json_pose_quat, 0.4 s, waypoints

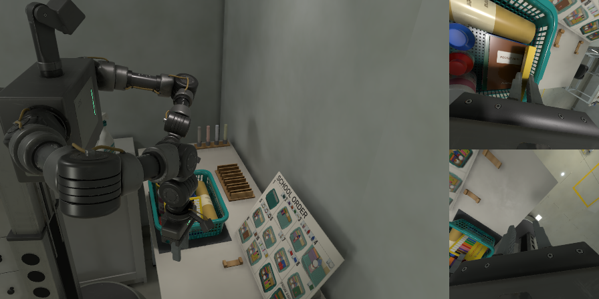R 428 -383 1103, 0 0 -100, -42 -91 0, 36. L 433 -27 988, 22 -43 -88, 17 -87 46, 11. Base. Camera 452 -1072 1820, 10 86 -51, 100 -9 4
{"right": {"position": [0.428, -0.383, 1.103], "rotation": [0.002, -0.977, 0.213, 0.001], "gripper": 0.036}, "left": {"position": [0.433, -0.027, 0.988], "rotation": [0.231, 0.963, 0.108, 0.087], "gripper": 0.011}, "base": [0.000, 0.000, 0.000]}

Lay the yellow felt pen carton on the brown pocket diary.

{"left": {"rotation": [0.230, 0.963, 0.108, 0.088], "gripper": 0.034}}
